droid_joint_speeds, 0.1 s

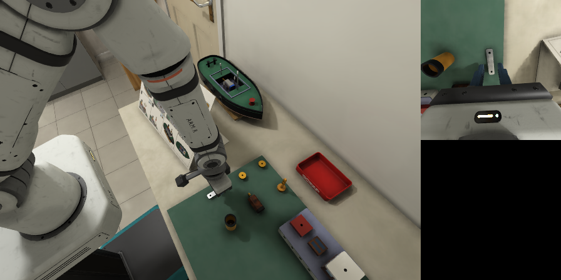R joints 24 44 127 2 8 -20, 423 -161 52, 0 1 -100, 11 99 1, 30. Torso joints 604. Base. Camera 307 -386 675, 28 50 -82, 79 -60 -10

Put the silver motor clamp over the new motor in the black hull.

[0.00, 0.25, -0.08, 0.07, -0.17, -0.07, 0.72, 0.000, 0.000, 0.000, 0.00]
